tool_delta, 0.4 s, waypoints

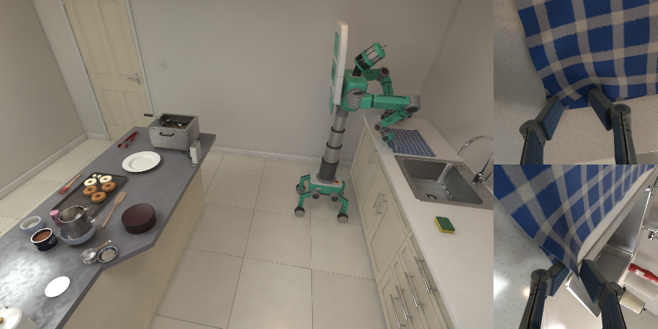R 1214 1078 1752, 49 64 -60, 40 -77 -50, 13. L 1296 1094 2146, 1 100 0, -19 0 -98, 37. Base. Camera 1107, 1 58 81, 100 -1 0

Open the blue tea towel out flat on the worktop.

R497500496500500500509 L500492503500500500502 B500500500
